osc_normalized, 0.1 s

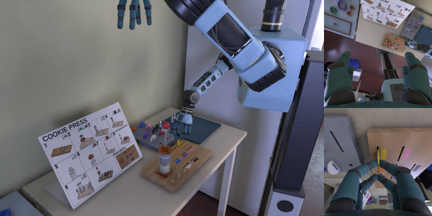R 378 -167 76, 12 39 -91, -95 31 1, 0, tips 19 -5 130, 19 7 131, -19 4 130, -19 -6 130. L 449 194 669, 0 0 -100, 0 -100 0, 112, tips 19 66 131, 19 -66 131, -19 -66 131, -19 66 131. Base. Camera 120 920 745, 28 -87 -41, -95 -32 2

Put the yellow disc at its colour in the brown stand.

[0.000, 0.000, -0.018, 0.000, 0.000, 0.000, 1.00, 0.000, 0.000, 0.000, 0.000, 0.000, 0.000, 0.000, 0.000, 0.000, 0.000, 0.000, 0.000, 0.000, 0.000, 0.000, 0.000, 0.000, 0.000, -1.00, 0.000, 0.000, 0.000, 0.000, 0.000, 0.000, 0.000, 0.000, 0.000, 0.000, 0.000, 0.000, 0.000, 0.000, 0.000]
